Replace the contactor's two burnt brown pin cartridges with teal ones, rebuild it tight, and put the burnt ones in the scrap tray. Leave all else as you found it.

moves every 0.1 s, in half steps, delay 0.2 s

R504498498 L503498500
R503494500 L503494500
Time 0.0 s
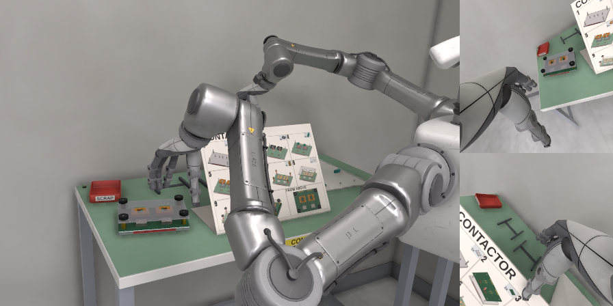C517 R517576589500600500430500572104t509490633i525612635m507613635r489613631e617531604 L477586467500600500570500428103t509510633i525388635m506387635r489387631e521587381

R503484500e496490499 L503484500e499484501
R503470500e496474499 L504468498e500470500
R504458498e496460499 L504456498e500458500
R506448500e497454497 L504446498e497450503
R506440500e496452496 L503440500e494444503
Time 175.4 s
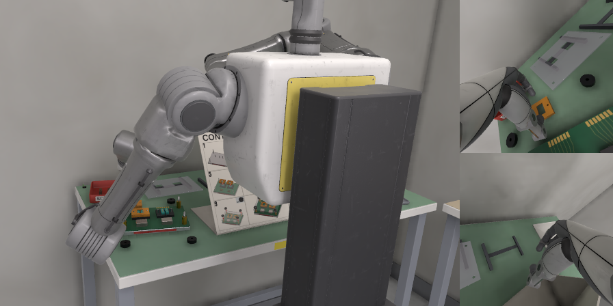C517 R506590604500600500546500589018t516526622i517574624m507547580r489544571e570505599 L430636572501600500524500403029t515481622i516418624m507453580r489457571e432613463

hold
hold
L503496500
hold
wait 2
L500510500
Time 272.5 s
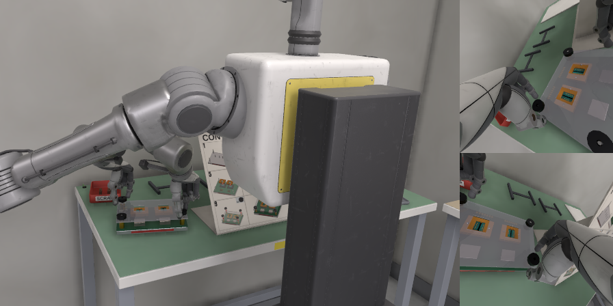C517 R472628533500600500525500597025t514522634i516580635m506546580r489543571e512541568 L425628552501600500461500408026t514479634i516420635m507453580r489456571e396575443

R516498468e501534493 L513498468
R517498467 L514498467
R511498464i500492500 L507498466i501507500
R499498466i501491500 L493498469i501508499
R486500474i501490499 L479500478i500508499
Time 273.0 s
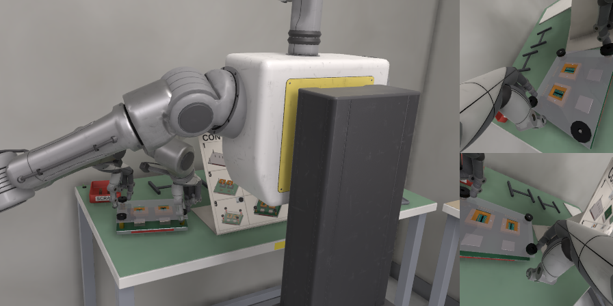C517 R474627527500600500525500597028t514522634i515586636m506547580r489543571e511546566 L426628545501600500461500408028t514479634i516415636m507453580r489456571e396574437

R477500487i502490499 L474500492i500504499
R470500500 L470500505
R471500514 L472500518i499501500
R477500522i500502500 L481498526i498498501
R488498527i499505501 L491498530i498494501
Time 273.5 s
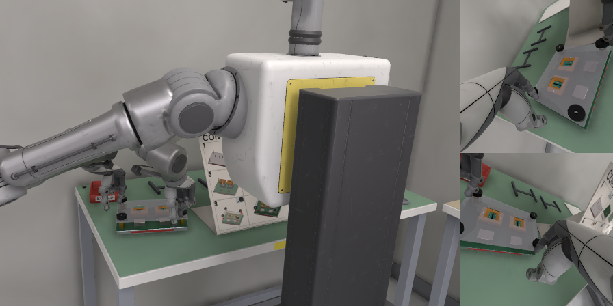C517 R470628522500600500525500597023t514522634i517575635m506546580r489543571e507546561 L421628541501600500461500408023t514479634i517425635m507453580r489456571e395570433

R497498530i499506501 L501498531i498492501
R509498528i499508501 L514500526i498490501
R521498522i498509501 L525500520i499489501
R530498512 L533498509i499490501
R534498499i498506500 L537498496i500494501
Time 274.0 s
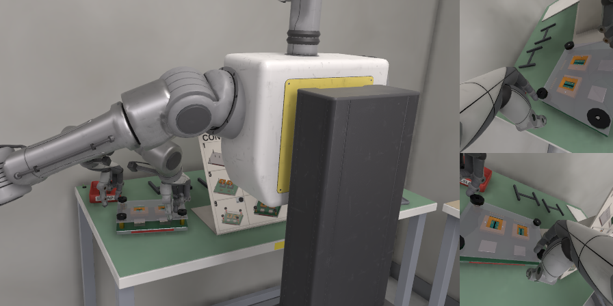C517 R466628528500600500525500597023t514522634i517575635m506547580r489543571e509544564 L418628548501600500461500408023t514479634i516426635m507453580r489456571e395571439

R535498486 L533498482i501499501
R529498475i499499500 L526498472i501503500
R517500470i500497500e495516490 L513498468i501505500
R507500469i501495500 L505500469i501507499
R496500472i501493499 L492498473i500508499
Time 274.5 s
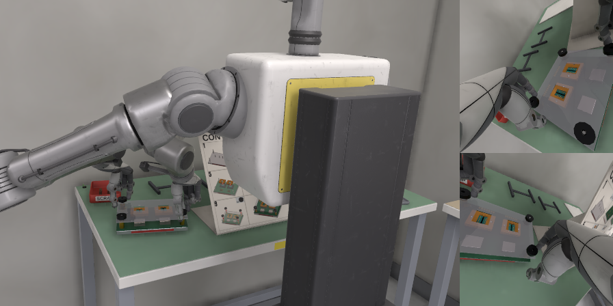C517 R474628527500600500525500597029t514522634i515586636m506547580r489543571e511545566 L426628546500600500461500408029t514479634i516414636m507453580r489456571e396574439

R486500476i502491499 L481498479i500508499
R477498487i502490499 L474498492i499505499
R470498500i502491499 L470500505
R468500514i502494500 L472500518i499500500
R473500524 L478500526i499497500
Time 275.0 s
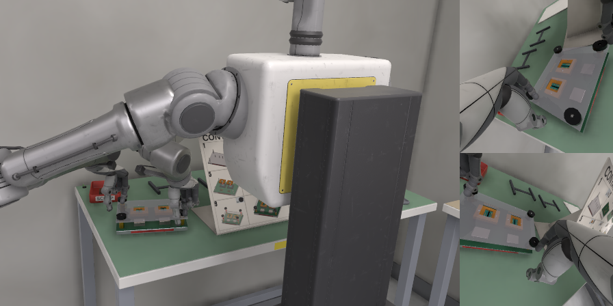C517 R472628522500600500526500597025t514521634i515578635m506546580r489543571e508547562 L422628541500600500461500408024t514479634i517424635m507453580r489456571e395571433

R486498530i501501501 L490498531i499494501
R497498533i500504501 L503498532i499491501
R509498528i500505501 L515498528i499489502
R519498521i499506501 L525498520i499488502
R529498510i498507501 L533498509i499490501
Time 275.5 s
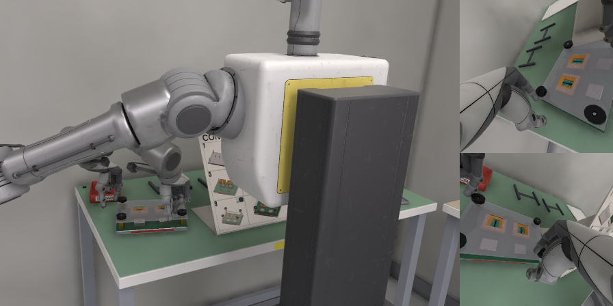C517 R466628528500600500525500597022t514522634i518573635m506546580r489543571e508545563 L418628548501600500461500408022t514479634i516427634m507453580r489456571e394571438

R534498499i498507500 L537498496i500495500
R536500485i498504500 L533498482i501500500
R530500473 L526498472i501504500
R519500468i499498500 L513498468i500505500
R509498467i500495499 L503500467i500507500
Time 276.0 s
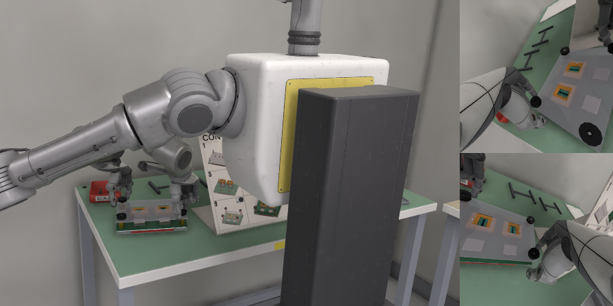C517 R473628529500600500525500597028t514522634i516585636m506547580r489543571e511545567 L425628548500600500461500408029t514479634i516415636m507453580r489456571e396574440

R496498472i500493499 L492498473i500507500
R486500476i501493499 L482498481i500508499
R476500488i501493500e489510482 L474498492
R470500500i501496500 L472500504
R471500514i501498500 L472498518
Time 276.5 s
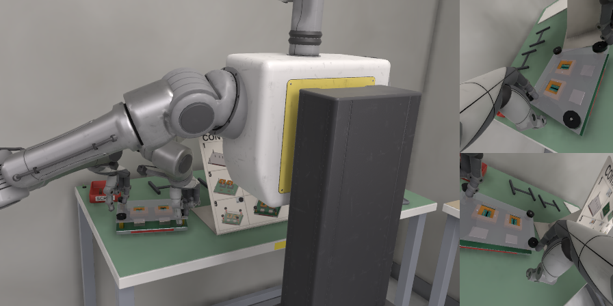C517 R473628522500600500525500597026t514522634i515581635m506546580r489543571e508546563 L424628541501600500461500408025t514479634i517423635m507453580r489456571e396571433

R475500524i501501501 L480498528i499498500
R484500532i501503501 L490500531i499494501
R496498534i500505501 L501500534i498492501
R510498531i500507501 L514500529i498489502
R519498523i499509501 L526498522i498487502
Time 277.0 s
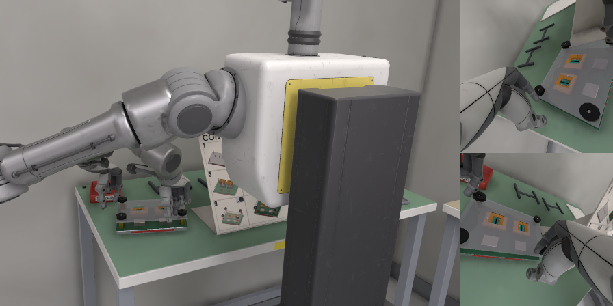C517 R466628526500600500525500597022t514522634i517573635m506546580r489543571e508546562 L417628546501600500461500408021t514479634i517430634m507453580r489456571e394570437

R529498513i499510501 L534498507i499489501
R534498502i498509501 L537498496
R528498505i498504500e508490512 L528496502i501501500
R515498519i498500500e505472513 L519496518i501504500
R506498522i500497499e500474506 L508498521i501505500
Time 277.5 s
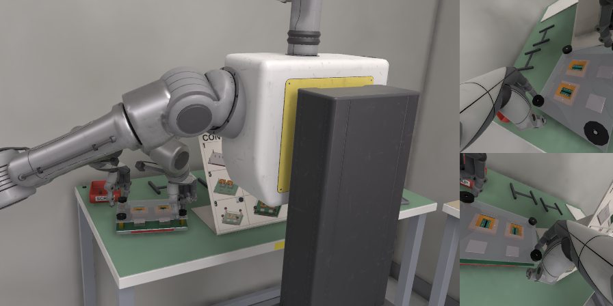C517 R470628530500600500525500597027t514522634i517584636m506547580r489543571e511545567 L423629550501600500461500408028t514479634i515415636m507453580r489456571e396573441

Ri500496499
R503498503i501496500
hold
L504496498
hold
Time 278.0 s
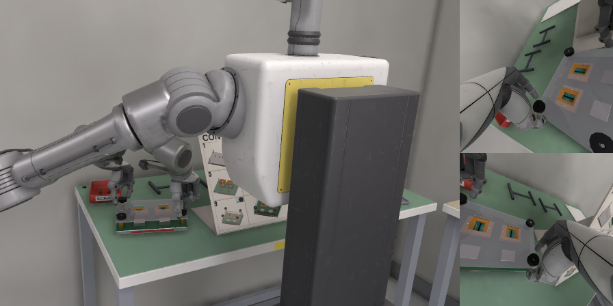C517 R472628534500600500525500597026t514522634i516581635m506547580r489543571e512541568 L425628553501600500461500408026t514479634i516420636m507453580r489456571e396575444

R503498494 L501498496
R499500480 L498498482
R502500469e494528486 L498498470
R512500467e501536493 L507498466
R519498468e501532493 L514498467
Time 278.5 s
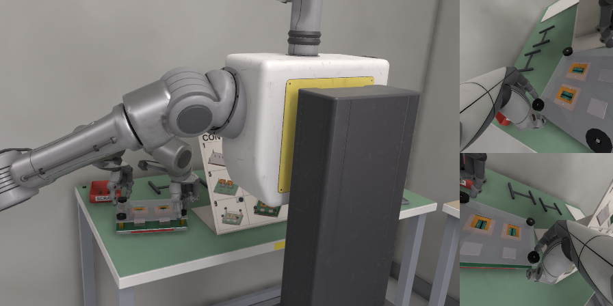C517 R472628531500600500525500597026t514522634i517580636m506547580r489543571e511541567 L424628550501600500461500408026t514479634i516420636m507453580r489456571e396574443

R516500468i500493499e494520486 L512498467
R504500466i500491499 L500500467i500508499
R490498469i500490499 L486500474i500509499
R479498478i501490499 L477500484i500509499
R473500494i502492499 L470498497i500506499
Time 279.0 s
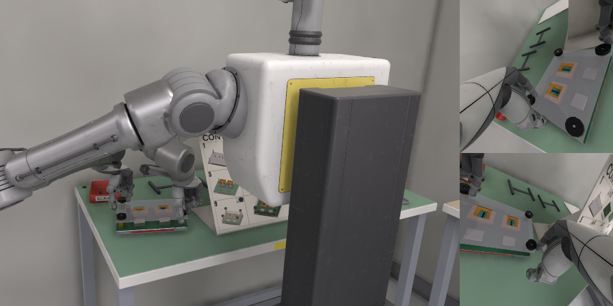C517 R474628524500600500525500597027t514522634i515584636m506547580r489543571e510547564 L426628543501600500461500408027t514479634i516417636m507453580r489456571e396572435

R471500508 L469498512
R477498519i500502500 L477498522i499500500
R484498526i499505501 L485498527i499496501
R493498529i499506501 L497498530i498492501
R501500531i499508501 L507500531i498490501
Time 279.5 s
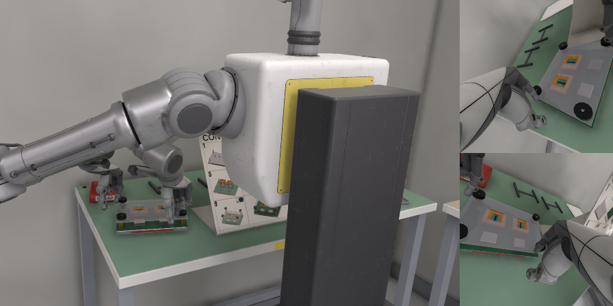C517 R468628523501600500525500597023t514522634i517574634m506546580r489543571e507547561 L419628543501600500461500408022t514479634i517428634m507453580r489456571e394569435

R514500529i499510501 L519500526i499488501
R525498520i498510501 L530500517i499488501
R533498506i498509501 L537498502i500491501
R535498492 L536496487
R530498479 L527498476i501503500
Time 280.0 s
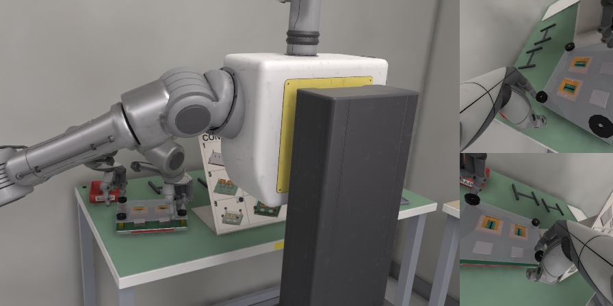C517 R468628530500600500525500597027t514522634i517582635m506547580r489543571e510545565 L421629550501600500461500408027t514479634i515417635m507453580r489456571e395572441

R523498472i500498500 L517500470i501505500
R514500470i500496500 L507500469i500506500
R503500470i501493500 L498500470i500508500
R492498473i501492500 L486498476i500508499
R482498481i501492500 L477498484i500509499
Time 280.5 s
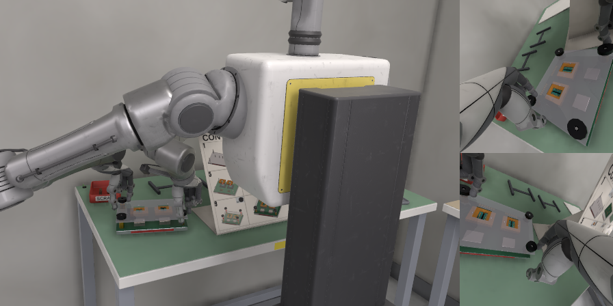C517 R474628526500600500525500597029t514522634i515587636m506547580r489543571e510546565 L426628545501600500461500408028t514479634i516415636m507453580r489456571e396573437

R473500494i502491499 L470498497
R468500505i502492499 L469500510
R470500521 L475500524
R478498529i501500500 L484500529i499497500
R493498531i500502501e510500515 L497498533i498494501
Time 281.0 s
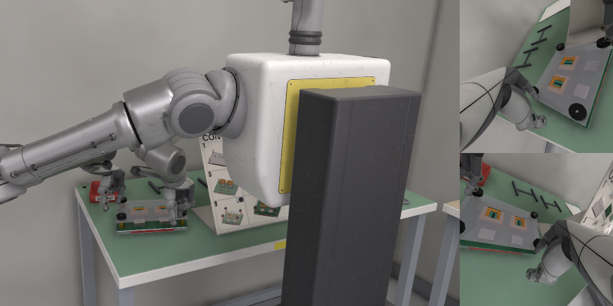C517 R468628522500600500525500597023t514521634i516575635m506546580r489543571e507547561 L420628542501600500461500408022t514479634i517427635m507453580r489456571e395569434

R502498530i500505501 L508498529i498491501
R515498525i499506501 L521498525i498489501
R525498518i499507501 L529498516i499488501
R533498506i499508501 L534498502i500491501
R535498492i498506500 L536498487
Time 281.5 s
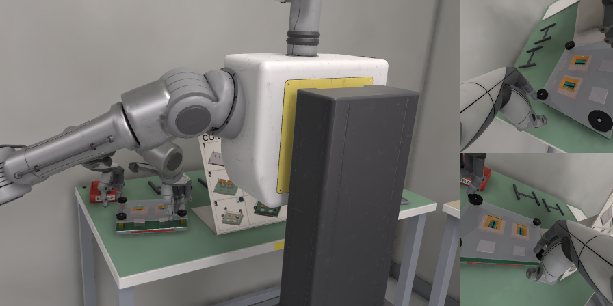C517 R467628530500600500525500597023t514522634i518575635m506547580r489543571e509546564 L419629549501600500462500408025t514479634i515422635m507453580r489456571e395571440

R533498479 L530496476i501501500
R526498469i498498499 L520498470i501505500
R514498467i499496499 L509498467i501506500
R503500467i500493500 L498502470i500508500
R490500472i501493500 L486500476
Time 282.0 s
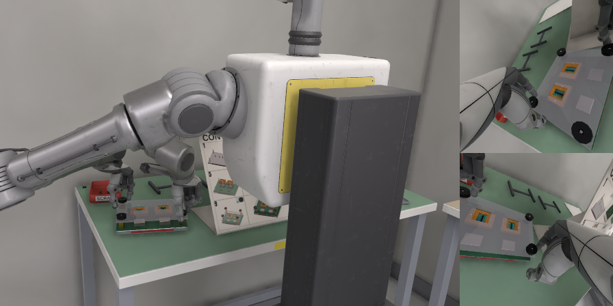C517 R474628527500600500525500597029t514522634i515586635m506547580r489543571e511546566 L426628546500600500461500408029t514479634i516415636m507453580r489456571e396573438

R482500481i502492500 L478500485i500506499
R473498494i502492500 L472498498i499505499
R469498507i502494500 L468498511i499503499
R471500519 L473498524
R480500528i501501500 L481500529i498496500
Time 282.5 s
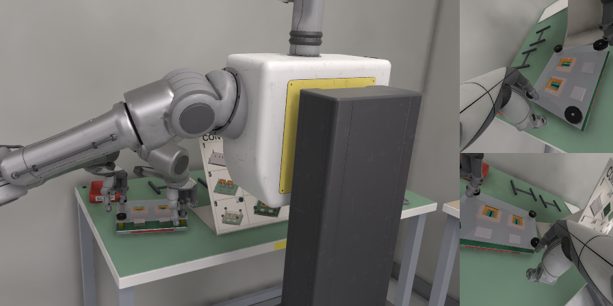C517 R470628522500600500525500597024t514522634i516576635m507546580r489543571e508547561 L422629541501600500461500408023t514479634i517425635m507453580r489456571e395570433

R491498530i500503500 L496500534i498493501
R502498530i500505500 L507498531i498491501
R515498525i499506500 L521498525i499489502
R525498518i499507501 L527498515i499489501
R533498506i498508501 L534498502i500492501
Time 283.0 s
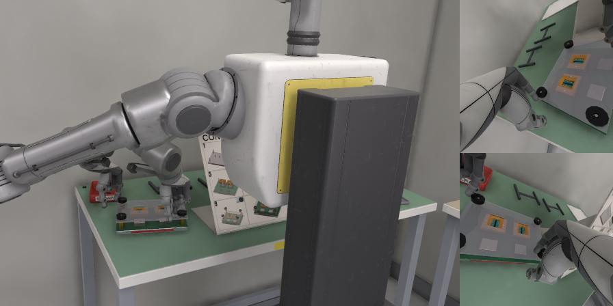C517 R466628528500600500525500597022t514522634i518574634m506547580r489543571e508545563 L418629548501600500461500408023t514479634i516426634m507453580r489456571e394571439

R533498500i498506501 L534496499i501496500
R524496512i498501500e508486512 L526494510i501500500
R512496519e505472513 L513494521i500503500
R503496517i500497500e502476507 L506498517i500504500
R502498507 Li500504500
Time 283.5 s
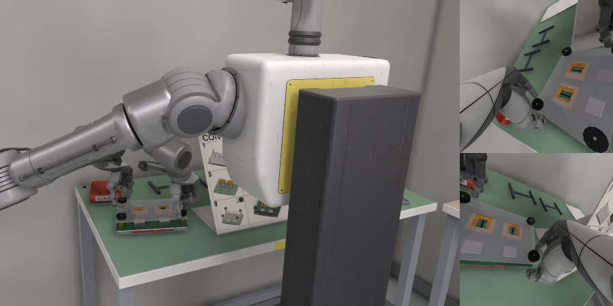C517 R472628532500600500525500597027t514522634i516583636m506547580r489543571e511543567 L425628551500600500461500408028t514479634i516416635m507453580r489456571e396574442

Ri500497500
Ri500498500 L503498497
hold
hold
L500498500
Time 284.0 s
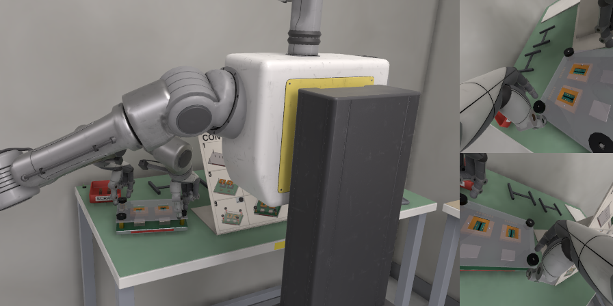C517 R472628533500600500525500597026t514522634i516581636m506546580r489543571e511541568 L425628552501600500461500408026t514479634i516419636m507453580r489456571e396575444

hold
L501496499
hold
hold
R501500484 L499500486
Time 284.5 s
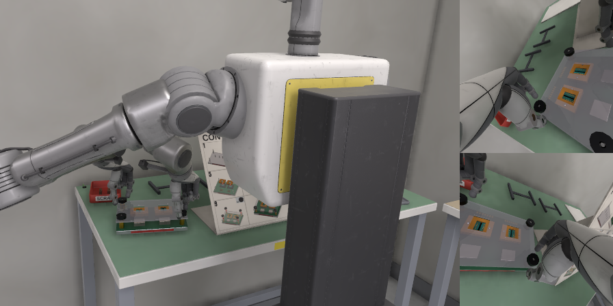C517 R472628533500600500525500597026t514522634i516580636m506546580r489543571e511541568 L424628552501600500461500408026t514479634i516419636m507453580r489456571e396574444

R500500470e492526485 L498502473
R509500467e501538493 L504500466
R517500470e501532493 L512498467
R517500470i501494499 L512498467i501506500
R509498467i501492499 L503498467i501508499
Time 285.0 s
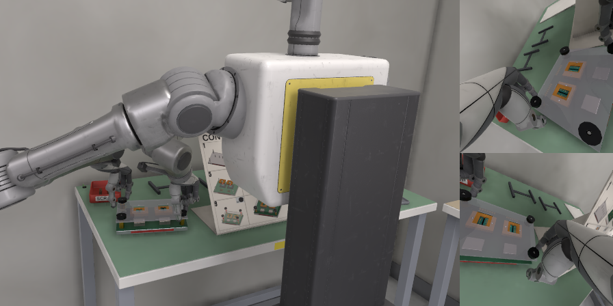C517 R473628529500600500525500597028t514522634i516585636m506547580r489543571e511545566 L424629548501600500461500408029t514479634i516414636m507453580r489456571e396573440

R496498469i501491499 L492498471i501510499
R485498475i501491499 L481498479i500510499
R478500488i501492499 L473500494i500508499
R473500500i501495499 L469500507i499504499
R472500512i501498500 L474498519i499499500
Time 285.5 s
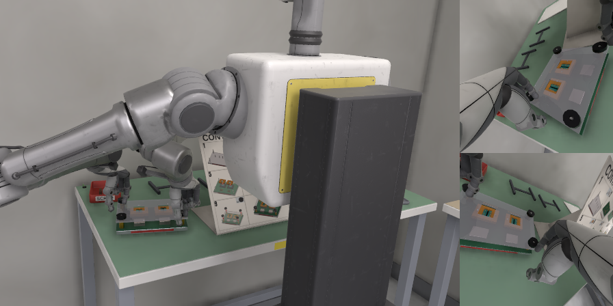C517 R473628522500600500525500597025t514522634i516578635m506546580r489543571e509547563 L423628541501600500461500408025t514479634i517423635m507453580r489456571e395570433

R478498521i500503501 L481498526i499495501
R487498526i499505501 L494498530i499493501
R495498528i499507501 L504498531i499491502
R505498530i499508501 L516498526i499490502
R511496527i499510501 L526498519i499489501
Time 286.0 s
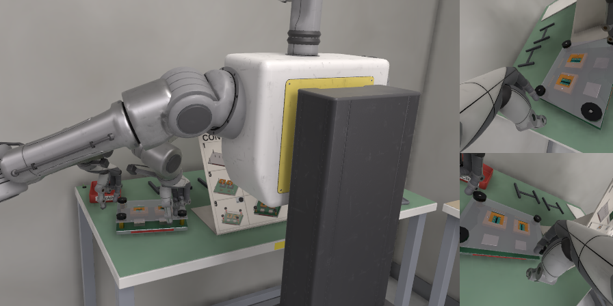C517 R466628525500600500525500597022t514522634i517573635m506546580r489543571e507546562 L417629546501600500461500408022t514479634i517427634m507453580r489456571e394569437

R508496521i498509501 L533498506i499492500
R503494514i498507501 L535496495
R519496512i499500500 L530498482i500502500
R539498514i500497500e511478518 L523498472i501505500
R537498513i501496499e508474515 L513498468i501506500
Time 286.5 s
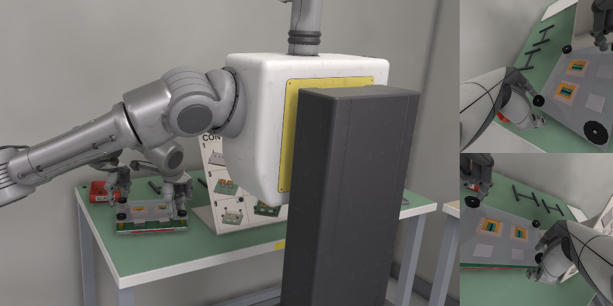C517 R467628531500600500525500597028t514522634i516584636m506547580r489543571e510544565 L423628549500600500461500408028t514479634i515415636m507453580r489456571e395572441

L505498469i501509499
L492500473i501510499
Ri500499500 L484498477i500510499
L491498478i500508499
L507496484i499505499
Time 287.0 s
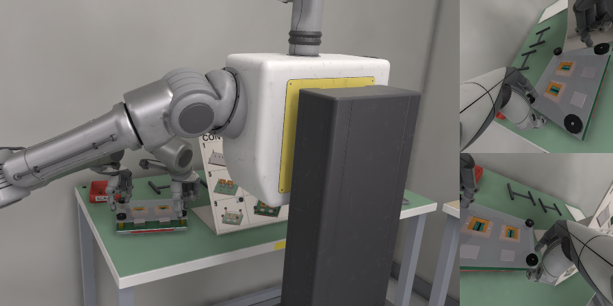C517 R472628533500600500525500597026t514522634i517580635m506547580r489543571e512541568 L425629542501600500461500408026t514479634i517419636m507453580r489456571e395571435

R503500500 L529496513i499500500
L534496545i499497501
L511498565i500496501
L482498563
L477496539
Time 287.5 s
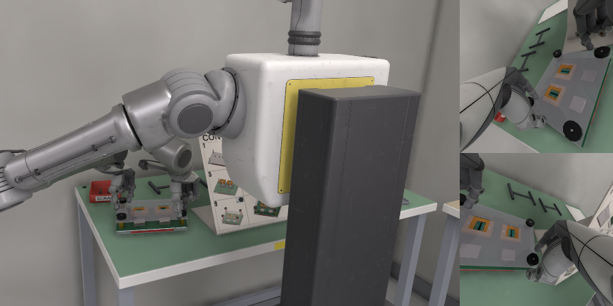C517 R472628533500600500525500597026t514522634i517580635m506547580r489543571e512541568 L428628546501600500461500408025t514479634i516422636m507453580r489456571e396573437

hold
hold
hold
hold
hold
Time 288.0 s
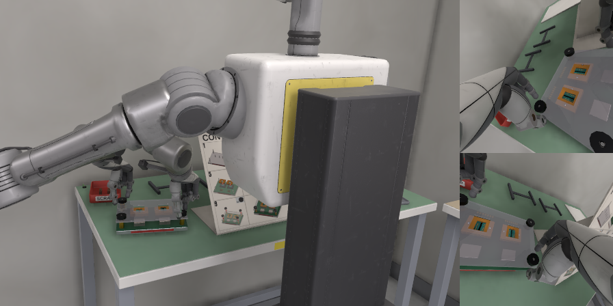C517 R472628533500600500525500597026t514522634i517580635m506547580r489543571e511541568 L424628552501600500461500408025t514479634i517421636m507453580r489456571e396574444

R501500501 L503500500
R501500501 L503500500
hold
R503498500
hold
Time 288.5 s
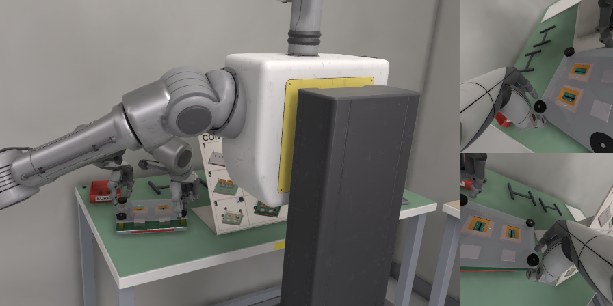C517 R472628534500600500525500597026t514522634i517580635m506547580r489543571e512541568 L424628553501600500461500408025t514479634i517421636m507453580r489456571e396574444

hold
R503500500500454500500t501503500i500497500 L504500498500468503500t501497500i500502500
R503502500500408500500t500502500i500498500 L504502498500438503500t500493499i500507499m500500499r500500499
R506498497500384500500t500507499i500494499m500501498r500500498 L507500498501422501500t501497500i500502500m500501500r500500501e551586493
R506496497500384500500t500502500i499498500m500501500r500500501 L506496500501422501500t500497499i500503499r500500501
R503496500499384501500t500502500i500498500r500500501 L504498501501420501500t500501500i500499500m500500501r500500501
R503498500499390501500t500505499i500495499m500500499r500500499 L501498501500426503500
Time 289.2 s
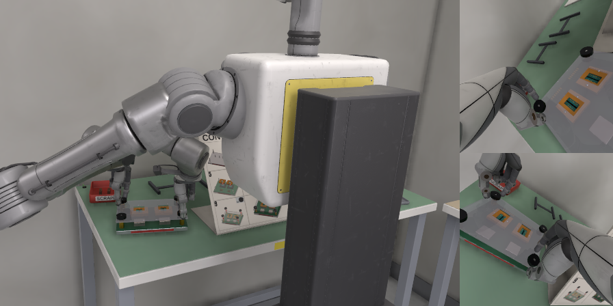C517 R472629534500600500474500596022t514524634i517577635m506547580r489543571e513532571 L425629552500600500495500400019t515474634i517425635m507453579r489456571e401584442

R504496498499428501500t500499500i500499500m500500501r499500500 L501498501500452503500
R504496498r500500501 L503498500500480503500
Rr500500501
R501498499500500500500i500501500
L501498499
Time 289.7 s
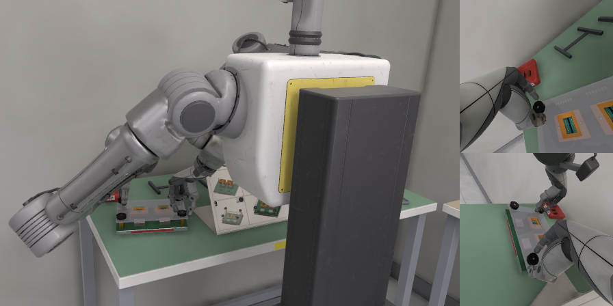C517 R472628534500600500416500554018t515527634i516575635m507547580r489543571e520519578 L425629553500600501543501410020t514475634i517424635m507453580r489456572e412598446

hold
Rt500501500i500499500 Lt500499500i499501500
Rt501504500i500496500 Lt501496500i500504500
Li500504500
Rt501504500i500496500 Lt501496500i500505500
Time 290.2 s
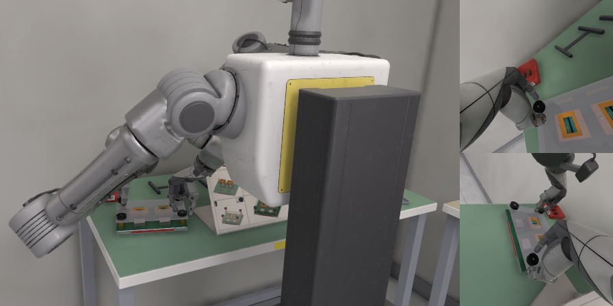C517 R472628534500600500416500554020t514525634i517576635m507547580r489543571e520519578 L425629553499600500543501410020t514474634i517424635m507453580r489456572e412598446

Rt500503500i499496500 Lt501497500i500504500
Rt500503500 Lt500501500i500505500
Rt501503500i500496500 Li500505500
Rt500499500i500499500 Lt500496499i500504499
Rt500506498i501493498m500500499r500500499 Lt501489498i501509497m500500497r500500497
